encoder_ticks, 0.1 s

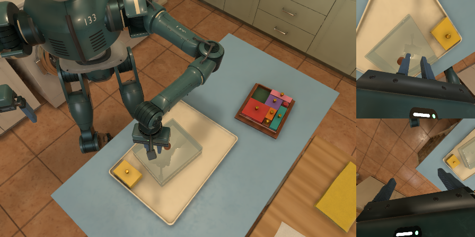R joints 107 42 -73 99 -72 115 -117, 420 -190 1129, 0 0 -100, 0 100 0, 110. L joints 84 39 -82 95 -96 93 33, 493 170 917, 3 -1 -100, -39 -92 0, 27. Torso joints 355. Base. Camera 876 150 1737, -50 14 -86, 25 97 1
3263,2525,1214,3176,1232,3355,720,110,2999,2490,1115,3129,961,3108,2421,27,355,0,0,2048

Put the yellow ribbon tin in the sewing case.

3263,2525,1214,3176,1232,3354,720,110,3000,2382,1107,3051,953,3108,2410,27,355,0,0,2048
